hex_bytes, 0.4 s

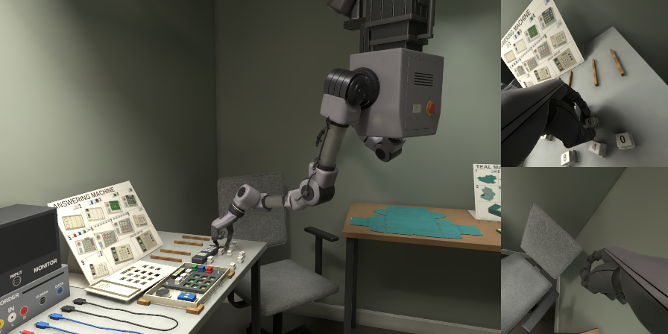R 402 174 1975, 0 100 0, -66 0 75, 0, tips 33 78 94, 26 110 121, 5 40 64, -11 37 59, -27 36 54. L -117 514 1449, 0 100 0, 100 0 3, 12, tips 15 -27 125, 22 -65 126, 5 -44 74, -11 -40 66, -27 -38 60. Base. Camera 543, 0 14 99, 100 1 0

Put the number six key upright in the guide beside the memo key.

800800800800800800FFF8008008008008008008008008008008008008008008007FF7FF827800800800E898047D08098008257FD800800800800800800800800800800800800
